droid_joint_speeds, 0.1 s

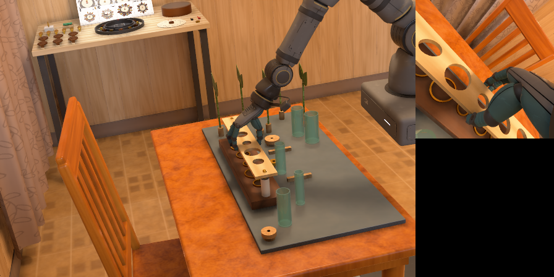R joints 0 37 2 111 -7 -4 3, 544 25 108, 0 -3 -100, 100 9 0, 52, tips 12 7 104, 18 72 105, 3 72 105. Torso joints 578. Base. Camera 752 1483 845, -6 -90 -43, -99 12 -11

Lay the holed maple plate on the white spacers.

[-0.01, 0.03, -0.01, -0.01, 0.00, -0.02, 0.00, 0.53, 0.000, 0.000, 0.000, 0.000, 0.000, 0.000, 0.000, 0.000, 0.000, 0.000, 0.000, 0.000, 0.00]
